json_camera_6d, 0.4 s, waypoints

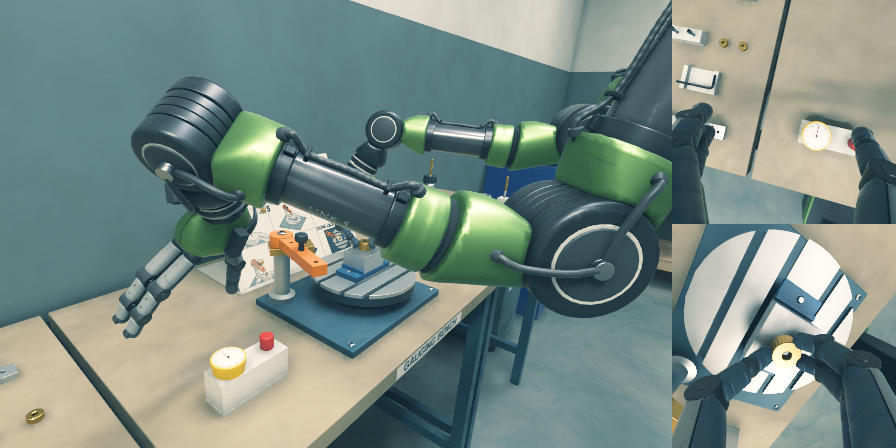R 60 35 836, 14 95 30, 99 -11 -9, 18, tips 0 -18 145, 12 17 147, -12 17 147. L -185 95 483, -44 81 39, 54 -11 84, 126, tips 0 75 145, 12 -74 147, -12 -74 147. Base. Camera 427, 3 -95 -31
{"right": {"position": [0.060, 0.035, 0.836], "rotation": [0.056, -0.305, 0.951, 0.989, -0.113, -0.095], "gripper": 0.018, "thumb": [0.000, -0.018, 0.145], "index": [0.012, 0.017, 0.147], "middle": [-0.012, 0.017, 0.147]}, "left": {"position": [-0.185, 0.095, 0.483], "rotation": [-0.718, -0.581, 0.382, 0.538, -0.115, 0.835], "gripper": 0.126, "thumb": [0.000, 0.075, 0.145], "index": [0.012, -0.074, 0.147], "middle": [-0.012, -0.074, 0.147]}, "base": [0.000, 0.000, 0.000]}

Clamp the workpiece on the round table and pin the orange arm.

{"right": {"position": [0.061, 0.032, 0.835], "rotation": [-0.012, -0.308, 0.951, 0.990, -0.135, -0.031], "gripper": 0.023, "thumb": [0.000, -0.020, 0.145], "index": [0.012, 0.020, 0.147], "middle": [-0.012, 0.021, 0.147]}, "left": {"position": [-0.185, 0.094, 0.483], "rotation": [-0.718, -0.581, 0.383, 0.538, -0.114, 0.835], "gripper": 0.126, "thumb": [0.000, 0.075, 0.145], "index": [0.012, -0.074, 0.147], "middle": [-0.012, -0.074, 0.147]}, "base": [0.000, 0.000, 0.000]}
